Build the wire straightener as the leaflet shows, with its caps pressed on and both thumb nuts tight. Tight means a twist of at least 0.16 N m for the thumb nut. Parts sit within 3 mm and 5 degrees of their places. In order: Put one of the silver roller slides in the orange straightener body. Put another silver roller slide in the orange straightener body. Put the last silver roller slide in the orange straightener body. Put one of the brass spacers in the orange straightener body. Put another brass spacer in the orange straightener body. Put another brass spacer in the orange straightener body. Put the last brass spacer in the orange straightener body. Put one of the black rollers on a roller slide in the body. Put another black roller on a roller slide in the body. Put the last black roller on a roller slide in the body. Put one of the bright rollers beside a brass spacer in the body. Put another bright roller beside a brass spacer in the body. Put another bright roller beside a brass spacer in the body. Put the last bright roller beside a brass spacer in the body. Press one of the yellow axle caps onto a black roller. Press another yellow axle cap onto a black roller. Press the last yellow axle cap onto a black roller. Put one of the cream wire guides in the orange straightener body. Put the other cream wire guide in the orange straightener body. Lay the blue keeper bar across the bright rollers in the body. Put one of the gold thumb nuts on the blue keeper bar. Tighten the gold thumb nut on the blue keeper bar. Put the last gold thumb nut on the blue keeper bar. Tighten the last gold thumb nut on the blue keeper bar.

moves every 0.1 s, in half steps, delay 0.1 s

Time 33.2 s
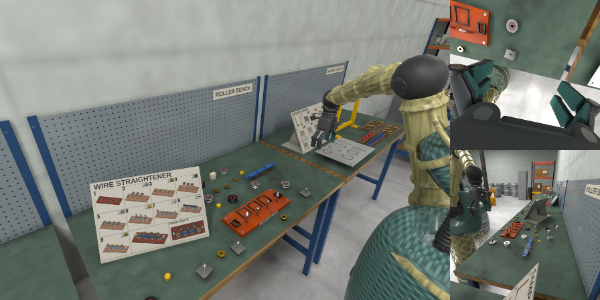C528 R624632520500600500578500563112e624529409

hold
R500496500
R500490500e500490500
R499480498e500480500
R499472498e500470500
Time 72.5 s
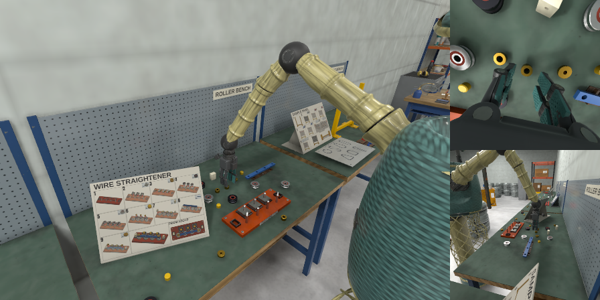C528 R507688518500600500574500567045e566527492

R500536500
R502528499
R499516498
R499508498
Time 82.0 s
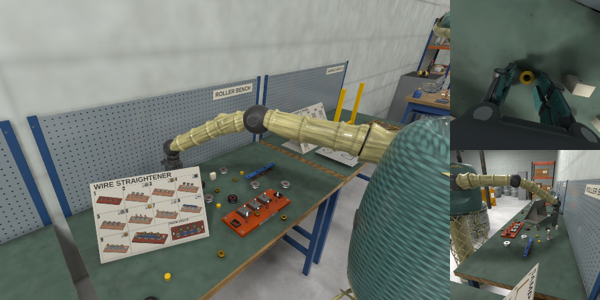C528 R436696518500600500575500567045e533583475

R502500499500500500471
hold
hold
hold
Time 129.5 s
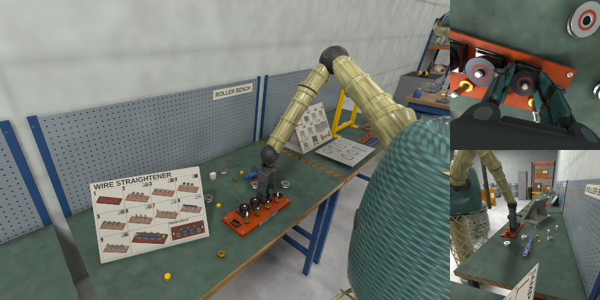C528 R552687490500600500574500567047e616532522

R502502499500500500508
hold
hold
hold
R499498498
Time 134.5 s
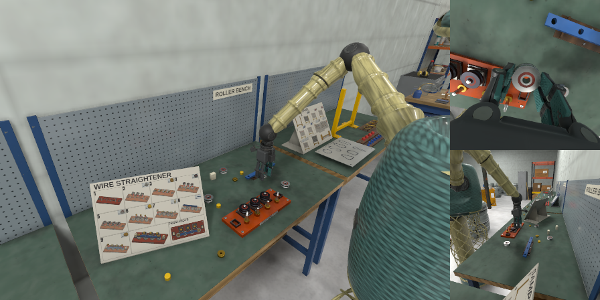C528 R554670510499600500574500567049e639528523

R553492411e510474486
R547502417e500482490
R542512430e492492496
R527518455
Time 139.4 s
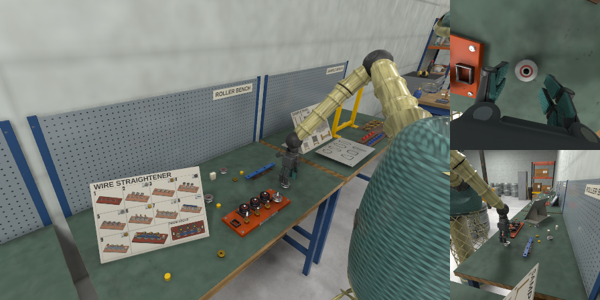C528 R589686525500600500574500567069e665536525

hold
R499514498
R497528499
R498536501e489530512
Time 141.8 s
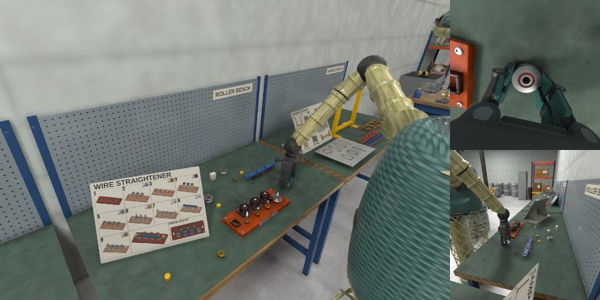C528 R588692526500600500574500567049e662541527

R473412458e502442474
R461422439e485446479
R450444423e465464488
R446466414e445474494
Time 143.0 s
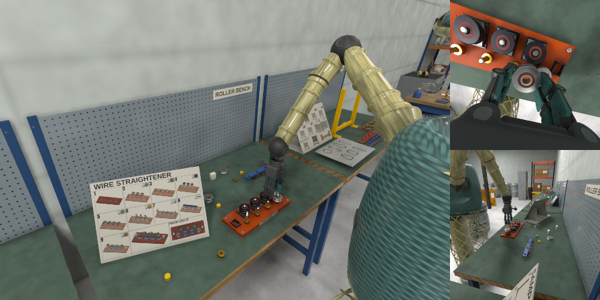C528 R558673478501600501574499567049e625522518

R486522480
R497514495
hold
hold
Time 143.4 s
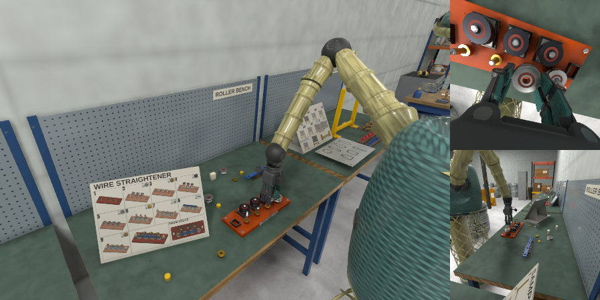C528 R555677474500600500574500567049e615524517

hold
hold
hold
hold
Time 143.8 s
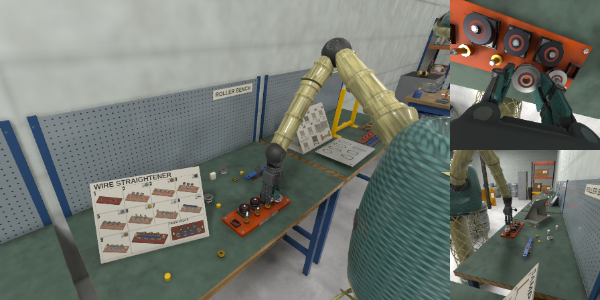C528 R555677473500600500574500567049e615524517

hold
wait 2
R502498499
hold
hold
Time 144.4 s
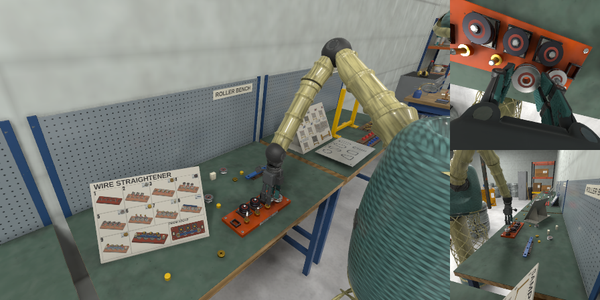C528 R555677473500600500574500567049e615524517

R499498498
R499500498
R500514500
R500530500
R500536500
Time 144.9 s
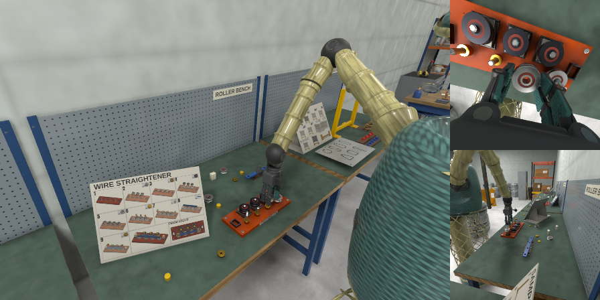C528 R555678474500600500574500567049e614525518

R500536500e482530510
R501530497
R502520499
R501508497
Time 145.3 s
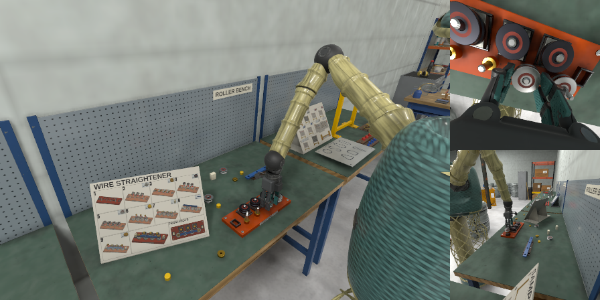C528 R555686474500600500574500567049e609531519

R501502497
hold
hold
R502504499500500500510
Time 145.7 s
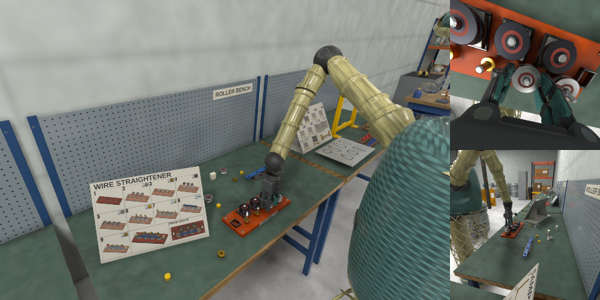C528 R555687474500600500574500567049e609532519

R502504499500500500507
hold
hold
hold
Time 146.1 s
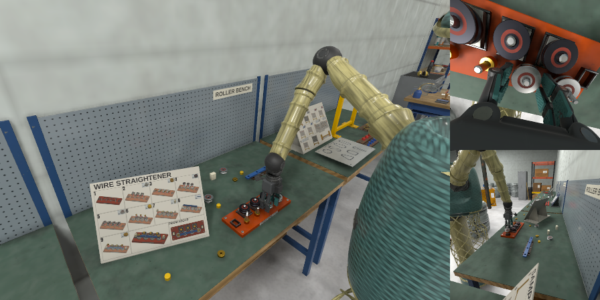C528 R555688473500600500574500567056e608533520

hold
R498472501
R495448506
R480440528e540462492
R464448556500500500513e542476498
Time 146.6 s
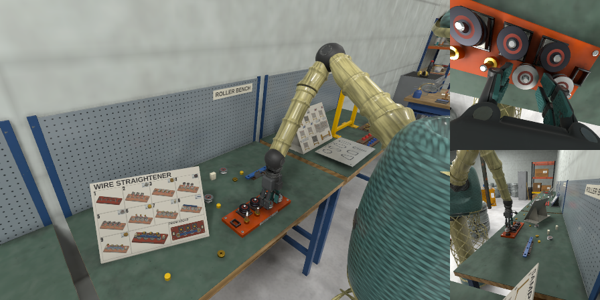C528 R555682474500600500574500567056e612528518

R449470578e529498507
R443494587e512518514
R443506590e500528514
R445506589e497530514
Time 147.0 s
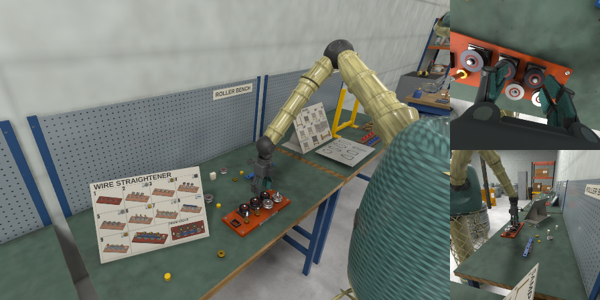C528 R547675487500600500574501567069e618527520

R445506589e493534515
R445506589e487536513
R443508590e483536511
R443508590e478538510
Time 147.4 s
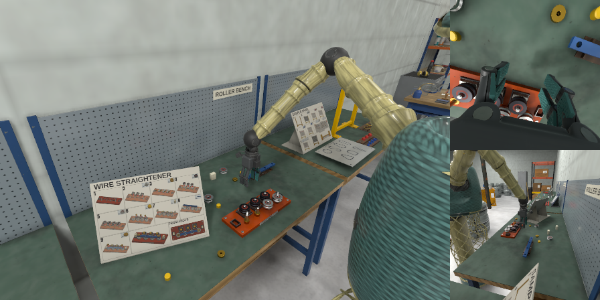C528 R534677507500600499574500567069e617535523

R442506588e474538508
R443506587e470538506
R443506587e467542505
R443506590e463542503
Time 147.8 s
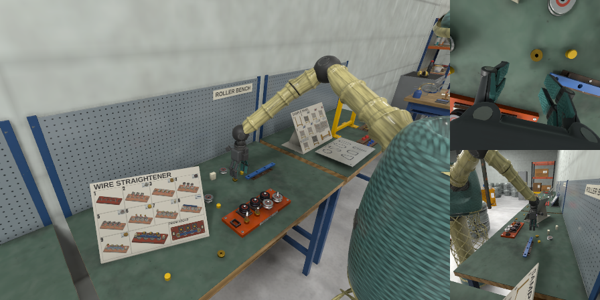C528 R520679530500600499574500567069e612543525

R443506590e460544501
R443508587e456546499
R449514578e454548497
R456520567e456548496
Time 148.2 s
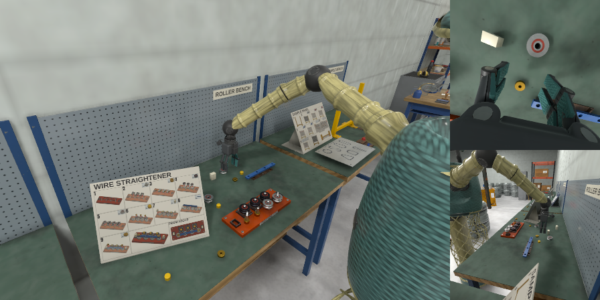C528 R508680550500600499574501567069e603554525

R474524540503500501500e469538497
R490524514
R498514501
hold
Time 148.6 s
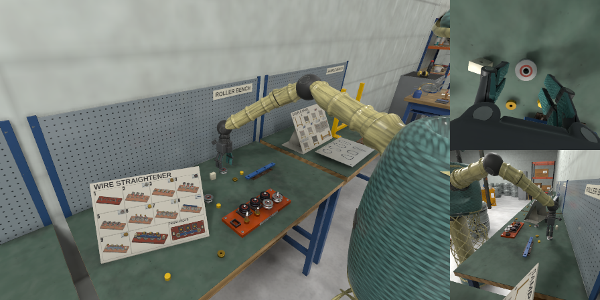C528 R501685560500600499574500567069e596562525

hold
R501500497
hold
hold
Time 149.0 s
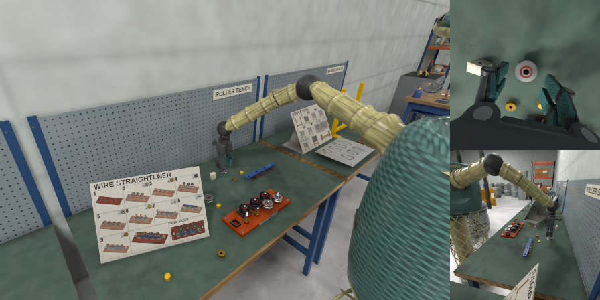C528 R501686559500600500574500567069e596562525

hold
R499514498
R499530498
R499538498
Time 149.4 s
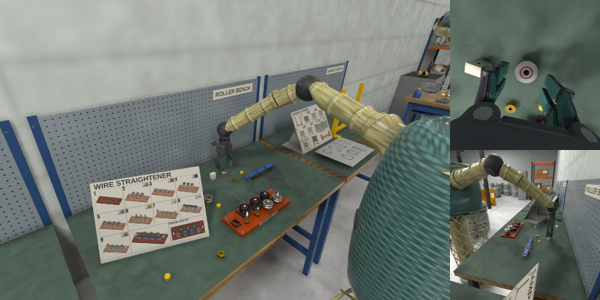C528 R501688559500600500574500567069e595563525

R500534500
R502526499
R501514497
R501508497
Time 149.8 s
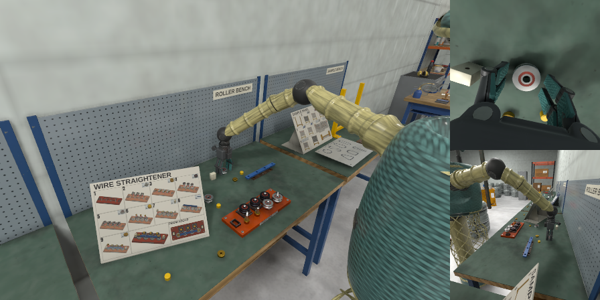C528 R501695560500600500574500567069e593567524

hold
hold
R499498498500500500471
hold
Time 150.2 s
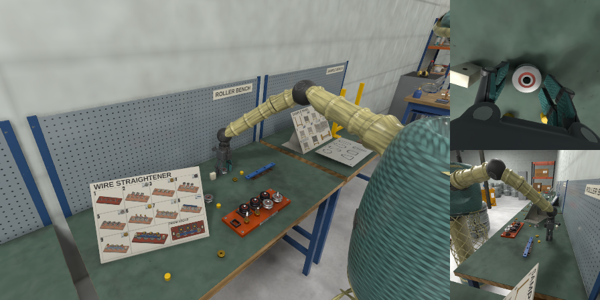C528 R501696559500600500574500567069e592568524

hold
hold
hold
hold
R502474496e514484503
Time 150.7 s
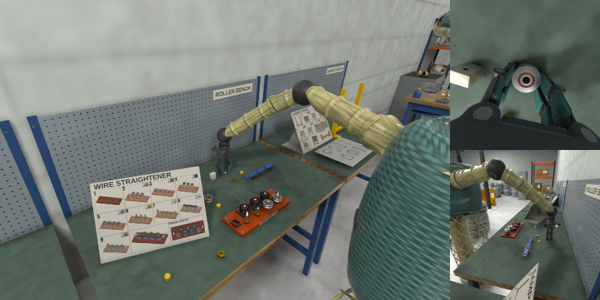C528 R501696559500600500575500567048e592568524

R505450489500500500490e525468505
R511428470e531446503
R520420448e539430500
R526430429e540430499
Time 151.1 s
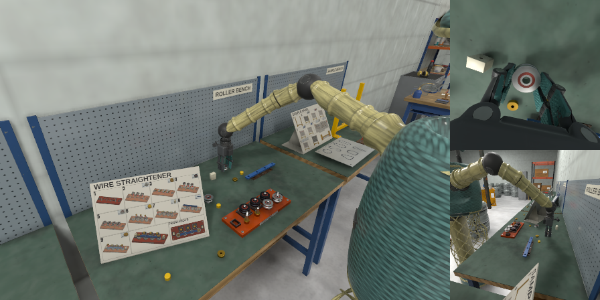C528 R503685555500600500575500567048e597561525

R533450417e539438497
R537468412e533446495
R539478408e527452494
R538486404e522458493
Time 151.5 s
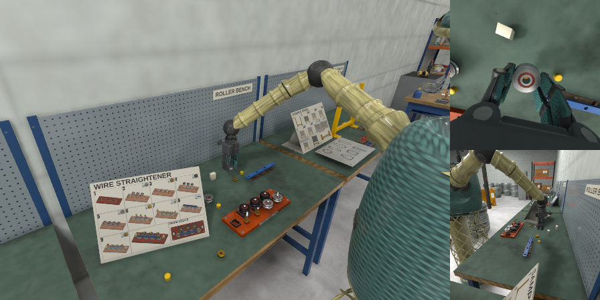C528 R509676540499600501574500567048e605547524

R539490401e515460490
R539494401e509464489
R538494404e505464487
R539494405e500464483
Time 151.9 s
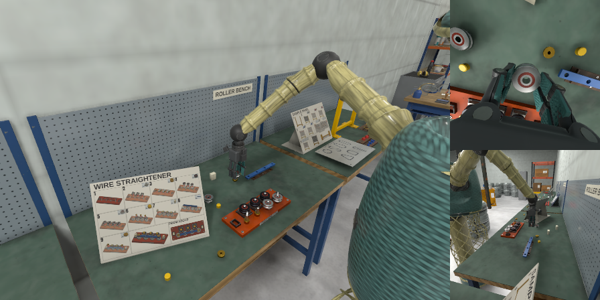C528 R519674516500600500574500567048e609538522

R538494404e498466482
R538494404e492466481
R538494404e485466479
R538494404e485466479
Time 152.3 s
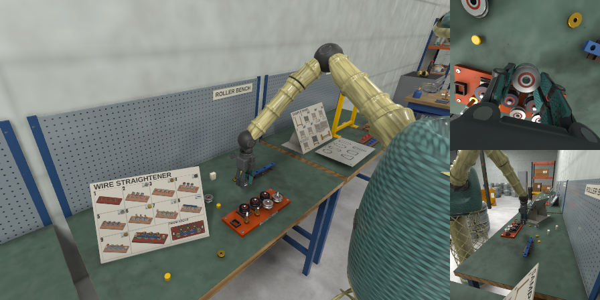C528 R528673496500600500574500567048e608530518

R538494404e479468476
R539494405e474470472
R538496406e470472470
R533502414e464480472
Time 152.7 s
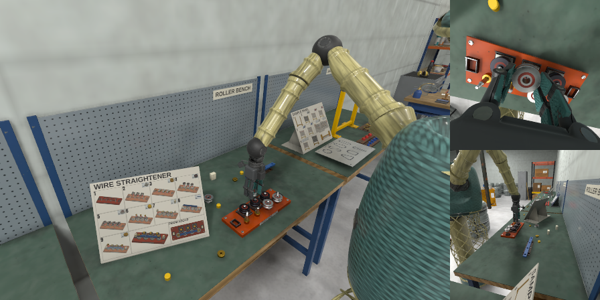C528 R537673475500600500574500567048e603522512

R528512428500500500500e460490477
R518520456
R508520480
R503512493
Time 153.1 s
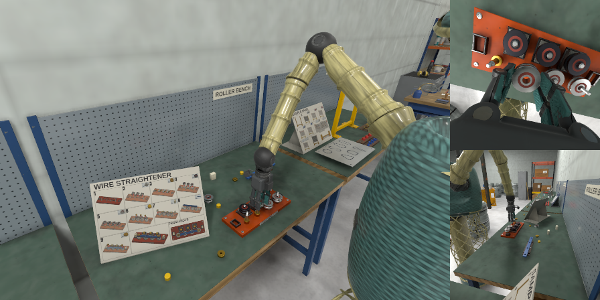C528 R542676462500600500574500567048e595519507

hold
hold
hold
hold
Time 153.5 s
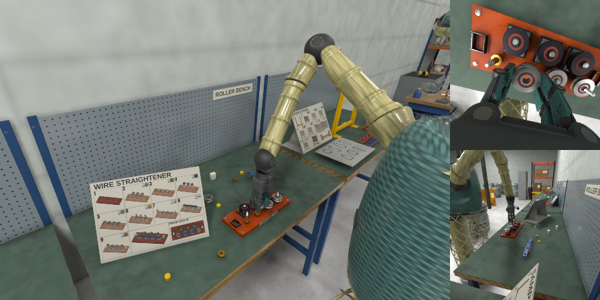C528 R542677461500600500574500567048e593521507

hold
R500512500
R500528500
R500536500
R500536500e479530505
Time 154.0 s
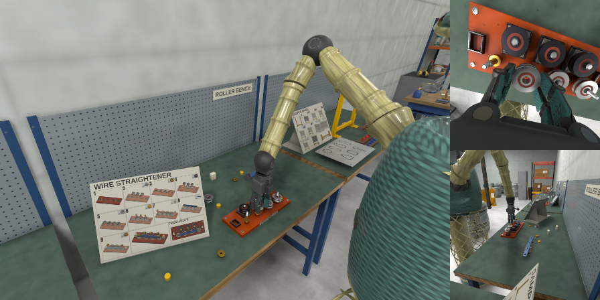C528 R542680462500600500574500567048e591523507

R500530500
R500518500
R499506498
hold
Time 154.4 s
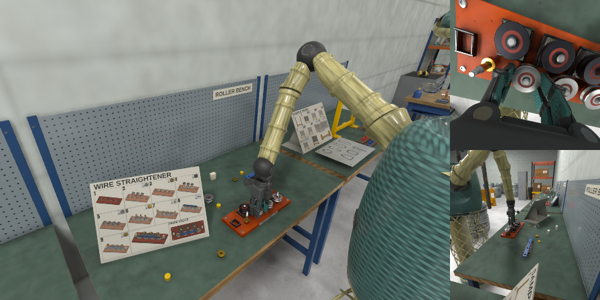C528 R542687462500600500575500567048e587528508

hold
R500500500500500500510
R500500500500500500507
hold
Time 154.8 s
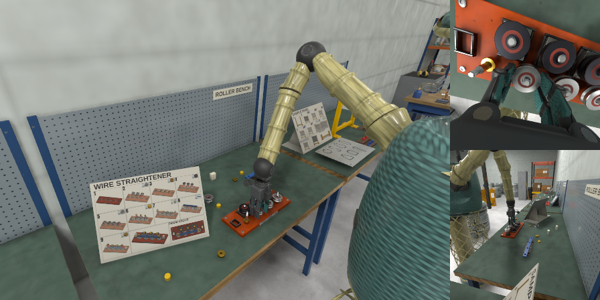C528 R542687462500600500574500567051e586528508

R502500499
hold
hold
hold
R499476498
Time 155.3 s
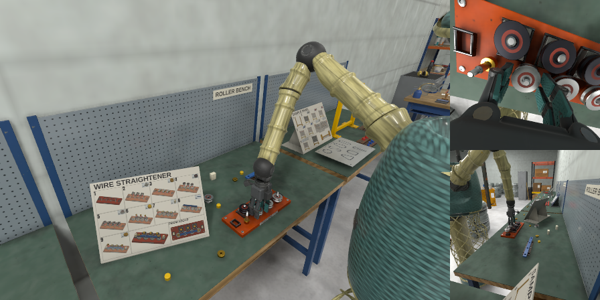C528 R542687462500600500574500567055e587528508

R497448499
R489426505e549452498
R475424513e552460501
R446452527e524486503
